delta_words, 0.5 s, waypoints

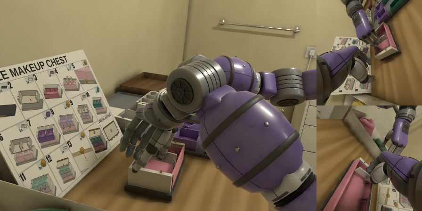R 31 342 676, -31 95 0, -26 -9 -96, 0, tips 16 38 124, 24 53 125, 7 54 125, -10 42 58. L -17 298 550, -42 90 -6, 15 0 -99, 36, tips 15 -21 124, 21 -73 125, 4 -72 125, -13 -72 121. Base. Camera 426, 3 32 95, 100 -9 0

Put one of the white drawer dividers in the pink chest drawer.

R left 2 down 4 cw 1 close 1t501506499i499496499m500497499r500500500 L open 1t500501500i500500500m500500500r500500500 B500500500
